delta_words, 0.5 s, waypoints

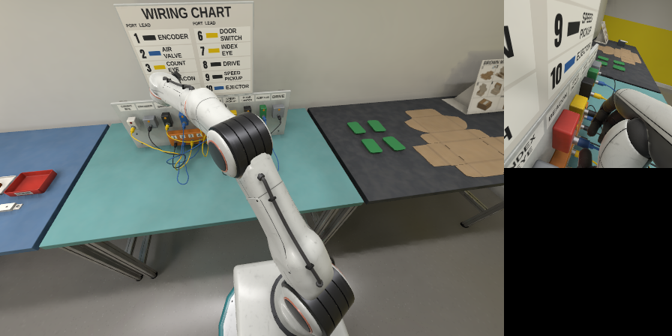R -159 509 711, -4 93 37, 99 0 11, 12, tips 24 43 154, 25 91 156, 9 62 105, -14 57 94, -30 55 84. Base. Head -8 49. Camera 1503, 0 75 66, 100 0 0

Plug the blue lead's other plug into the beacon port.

R right 1 up 10 near 7 tipaway 0 close 1t499500500i500500500m500500500r500500500l501500500 B500500500 E501500
